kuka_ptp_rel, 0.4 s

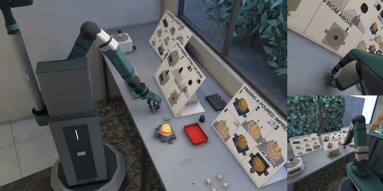R joints 109 21 129 -9 0, -80 -465 818, -1 -2 -100, -32 -95 2, 4, tips 15 31 125, 16 57 126, 6 44 66. Torso joints 527. Base. Camera -1213 -164 1940, 74 -15 -66, -20 -98 0

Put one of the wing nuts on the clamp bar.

PTP_REL {A1 0.05, A2 -1.70, A3 -0.07, A4 1.77, A5 -0.03}
GRIP(0.0)
SET_thumb({thumb_x 0.1, thumb_y -1.5, thumb_z 0.8})
SET_index({index_x 0.0, index_y 2.5, index_z 1.1})
SET_middle({middle_x 0.1, middle_y 0.4, middle_z 1.3})
